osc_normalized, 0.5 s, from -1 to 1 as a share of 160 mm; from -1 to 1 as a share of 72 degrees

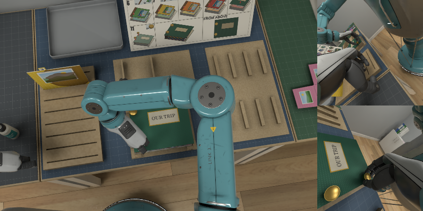R 385 -103 60, 0 0 -100, -82 -58 0, 15, tips 14 32 124, 25 62 126, 6 61 125. L 345 227 94, 0 0 -100, -1 100 0, 23, tips 16 -20 106, 17 -73 107, 6 -44 74. Base. Camera 199 -143 979, 29 -4 -95, -14 -99 0

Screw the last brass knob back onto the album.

[0.002, -0.007, -0.001, 0.003, -0.002, -0.667, 0.99, 0.005, 0.013, -0.007, -0.003, -0.007, -0.001, -0.003, -0.007, 0.000, 0.000, 0.000, 0.000, 0.000, 0.000, 0.000, 0.52, 0.000, 0.000, 0.000, 0.000, 0.000, 0.000, 0.000, 0.000, 0.000, 0.000, 0.000, 0.000]
